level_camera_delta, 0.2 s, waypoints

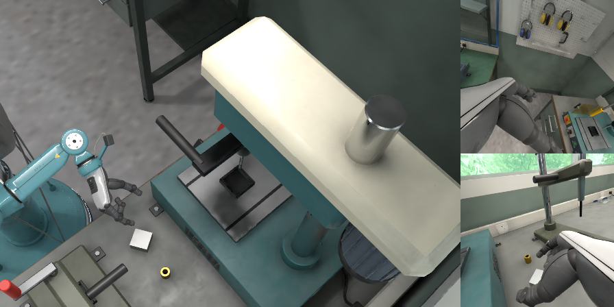R -168 1256 494, 78 61 -13, -13 -4 -99, 47, tips 15 4 124, 16 89 125, 6 44 74. L -360 783 1014, 48 55 -68, -61 -34 -72, 96, tips 15 12 123, 21 -106 124, 4 -106 125. Camera 1379, 6 88 46, 100 -6 0

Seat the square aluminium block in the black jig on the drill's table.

R485541472503516503499t500500500m500500500 L500500501
